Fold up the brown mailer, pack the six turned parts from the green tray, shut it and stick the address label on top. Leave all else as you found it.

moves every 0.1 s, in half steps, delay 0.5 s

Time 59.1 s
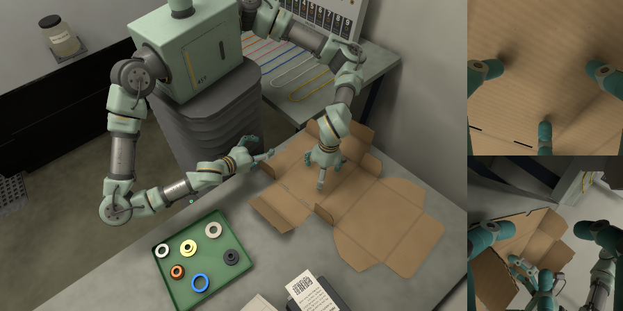C554 R505702395568540561530408527070t500456647i537521646m463522646e398679337 L555716377500600500598500521095t500555647i548472647m452472647e578651443

R508480485506500492500e501490489
R511474486e507488488 Lm498499500
R511468488e511488486
R513466488e513488488
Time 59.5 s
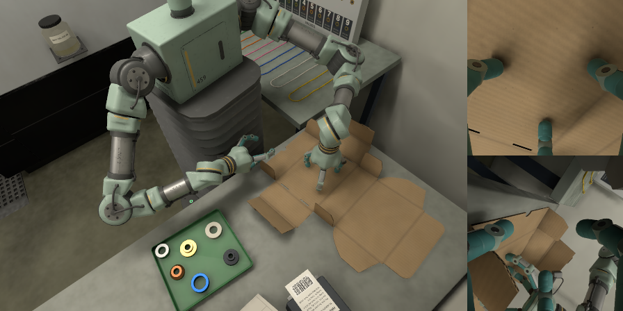C554 R505702395568540561529408527073t500455647i539522647m462522646e398679337 L555717376499600500598501521096t500556647i549472646m452472646e577652443

R516464485e518488484 Lm498499501
R523464479 Li500499501
R529462470
R537464462 Lm497499501
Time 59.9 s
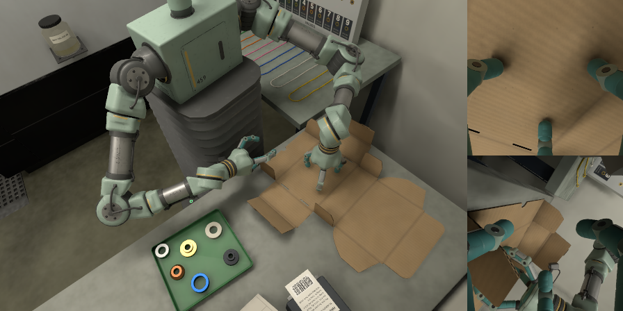C554 R507699392570534563525406523073t500455647i539522647m462522646e398677335 L555717376499600500598501521096t500556646i549472646m452472646e577652443

R543466454
R547474448 Lm498498501
R548484446t500498500
R549496448
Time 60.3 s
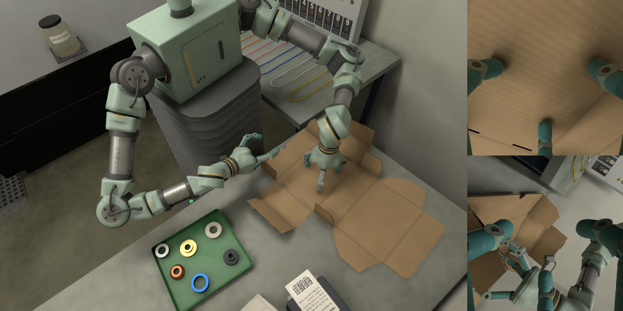C554 R509693389570534563526406522073t500455647i539522647m462522646e402675332 L555717376499600500598501521096t500556646i548472646m452472646e577652443

R545504449t500495500 Lt500499501i501499502
R541514454t500493501
R535518462 Lm498497501
R525522474t500491501 Lt500499500i502499501
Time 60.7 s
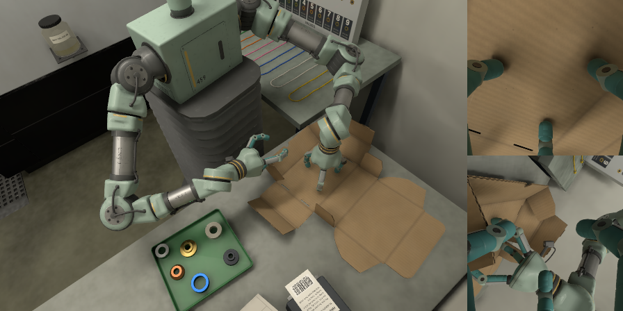C554 R515688382570534563526406522072t500457646i539522647m462522646e406673330 L555717376499600500598501521096t500556646i548472646m451473646e577652443

R514520485
R507516494t500490501
Rt500489501 Li502500501
R499510504t500488501
